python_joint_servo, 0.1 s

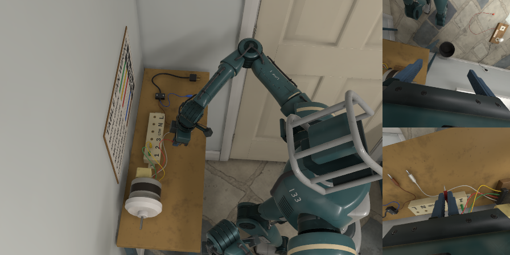R joints 107 52 -108 110 85 -74 58, 487 -226 76, 27 -1 -96, -2 100 -1, 9. L joints -18 128 46 117 132 -91 49, 336 247 261, 0 0 -100, 0 100 0, 110. Torso joints 324. Base. Camera 406 554 1405, 2 -54 -84, -100 -6 2
right.servo_j([1.870, 0.906, -1.889, 1.926, 1.477, -1.292, 1.011])
right.gripper.move(0.009)
left.servo_j([-0.321, 2.239, 0.811, 2.036, 2.305, -1.592, 0.856])
left.gripper.move(0.110)
torso.move(0.324)
base.move(0.000, 0.000, 0.000)

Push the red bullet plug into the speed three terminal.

right.servo_j([1.888, 0.962, -1.916, 1.981, 1.333, -1.204, 1.057])
right.gripper.move(0.000)
